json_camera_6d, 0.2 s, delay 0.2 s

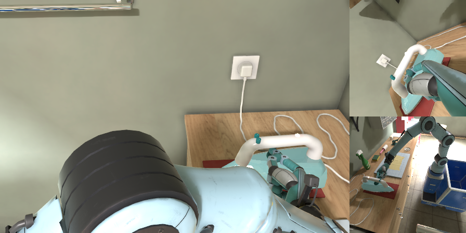R 201 118 811, -67 -28 69, 74 -19 64, 0, tips 39 93 112, 34 127 147, 6 48 76, -12 45 70, -26 44 65. Camera 680, 0 -80 -60
{"arm": {"position": [0.201, 0.118, 0.811], "rotation": [0.050, -0.939, -0.341, 0.742, -0.194, 0.642], "gripper": 0.000, "thumb": [0.039, 0.093, 0.112], "index": [0.034, 0.127, 0.147], "middle": [0.006, 0.048, 0.076], "ring": [-0.012, 0.045, 0.070], "little": [-0.026, 0.044, 0.065]}}

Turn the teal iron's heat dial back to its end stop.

{"arm": {"position": [0.200, 0.116, 0.820], "rotation": [0.050, -0.939, -0.341, 0.743, -0.193, 0.641], "gripper": 0.000, "thumb": [0.040, 0.093, 0.113], "index": [0.034, 0.132, 0.144], "middle": [0.006, 0.048, 0.076], "ring": [-0.012, 0.045, 0.070], "little": [-0.026, 0.045, 0.066]}}
